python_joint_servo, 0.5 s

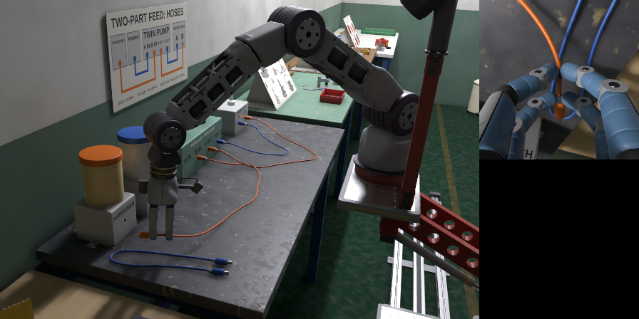R joints -48 52 76 -1 49 -68, 743 510 66, 5 3 -100, -44 90 1, 1, tips 18 -8 148, 18 9 148, -18 10 147, -18 -10 146. Torso joints 430. Base. Camera 281 1323 654, 29 -87 -39, -94 -33 4
arm.servo_j([-0.833, 0.910, 1.328, -0.021, 0.849, -1.185])
arm.gripper.move(0.001)
arm.move_thumb(0.018, -0.008, 0.148)
arm.move_index(0.018, 0.009, 0.148)
arm.move_middle(-0.018, 0.010, 0.147)
arm.move_ring(-0.018, -0.010, 0.146)
torso.move(0.430)
base.move(0.000, 0.000, 0.000)

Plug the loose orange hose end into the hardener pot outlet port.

arm.servo_j([-0.793, 0.909, 1.354, -0.058, 0.823, -0.838])
arm.gripper.move(0.000)
arm.move_thumb(0.018, 0.000, 0.144)
arm.move_index(0.018, -0.001, 0.143)
arm.move_middle(-0.018, 0.003, 0.144)
arm.move_ring(-0.018, -0.003, 0.144)
